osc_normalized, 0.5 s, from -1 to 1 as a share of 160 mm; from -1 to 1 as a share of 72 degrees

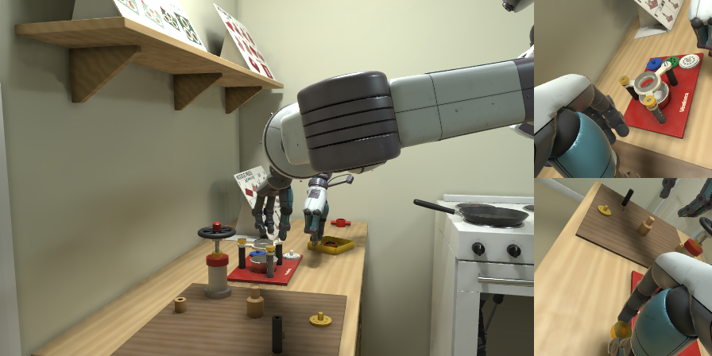R 650 -262 91, -1 0 -100, 9 100 0, 9, tips 22 38 153, 24 79 155, 9 56 79. L 676 48 189, 0 0 -100, -80 60 0, 49, tips 21 -23 153, 30 -93 155, 6 -93 154. Base. Camera 282 1089 457, 37 -92 -12, -93 -37 -1

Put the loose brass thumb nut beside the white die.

[-0.008, 0.000, -0.312, 0.001, 0.002, -0.247, 1.00, 0.000, 0.000, 0.000, 0.000, 0.000, 0.000, 0.000, 0.000, 0.000, 0.000, 0.000, 0.000, 0.000, 0.000, 0.000, 0.17, 0.000, 0.000, 0.000, 0.000, 0.000, 0.000, 0.000, 0.000, 0.000, 0.000, 0.000, 0.000]
